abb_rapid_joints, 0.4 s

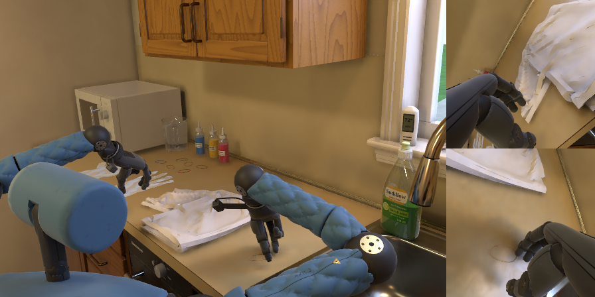R joints 136 67 -94 122 84 -100 50, 496 -348 939, -23 -23 -95, 97 -8 -22, 41, tips 16 18 124, 26 74 125, 6 76 125, -13 41 67. L joints 132 20 -93 73 87 -67 5, 711 68 1020, 26 23 -94, -70 71 -2, 47, tips 17 -15 124, 26 -78 125, 6 -78 125, -13 -40 67. Torso joints 160. Camera -446 -391 1499, 94 14 -29, 14 -99 -5
T_ROB_R: MoveAbsJ [135.8,67.4,-94.5,122.2,84.2,-100.3,49.9], vmax, fine, tool0;
T_ROB_R: g_MoveTo 40.5;
T_ROB_R: Set_thumb [16.4,17.9,123.6];
T_ROB_R: Set_index [26.0,74.2,124.8];
T_ROB_R: Set_middle [5.6,75.6,124.6];
T_ROB_R: Set_ring [-13.1,40.6,66.7];
T_ROB_L: MoveAbsJ [131.5,19.6,-92.8,72.9,87.5,-67.0,5.4], vmax, fine, tool0;
T_ROB_L: g_MoveTo 46.5;
T_ROB_L: Set_thumb [16.7,-15.1,123.8];
T_ROB_L: Set_index [26.4,-78.1,125.0];
T_ROB_L: Set_middle [5.6,-78.1,124.9];
T_ROB_L: Set_ring [-13.1,-40.3,66.7];
Set_torso [159.5];

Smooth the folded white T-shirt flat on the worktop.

T_ROB_R: MoveAbsJ [134.9,67.2,-95.8,115.4,81.9,-97.7,43.5], vmax, fine, tool0;
T_ROB_R: g_MoveTo 41.8;
T_ROB_R: Set_thumb [16.5,17.7,123.6];
T_ROB_R: Set_index [26.0,77.2,124.8];
T_ROB_R: Set_middle [5.6,75.7,124.5];
T_ROB_R: Set_ring [-13.2,40.6,66.8];
T_ROB_L: MoveAbsJ [131.6,19.5,-92.8,72.7,87.6,-67.1,5.2], vmax, fine, tool0;
T_ROB_L: g_MoveTo 46.6;
T_ROB_L: Set_thumb [16.8,-14.6,123.8];
T_ROB_L: Set_index [26.2,-78.3,125.0];
T_ROB_L: Set_middle [5.6,-77.6,124.9];
T_ROB_L: Set_ring [-13.1,-40.3,66.8];
